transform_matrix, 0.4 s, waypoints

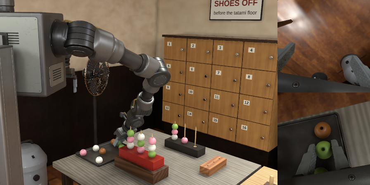R 542 -283 27, 35 50 -80, 82 -57 0, 30. L 650 44 276, 0 0 -100, 0 100 0, 110. Camera -961 -617 658, 96 14 -23, 15 -99 1
right matrix: 0.457 0.819 0.347 0.542 0.652 -0.574 0.495 -0.283 0.605 0.000 -0.796 0.027; gripper: 0.030
left matrix: -1.000 0.001 -0.001 0.650 0.001 1.000 0.000 0.044 0.001 0.000 -1.000 0.276; gripper: 0.110

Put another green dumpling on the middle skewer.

right matrix: 0.516 0.762 0.391 0.543 0.608 -0.648 0.460 -0.304 0.604 0.001 -0.797 0.080; gripper: 0.022
left matrix: -1.000 -0.001 -0.001 0.650 -0.001 1.000 0.000 0.044 0.001 0.000 -1.000 0.277
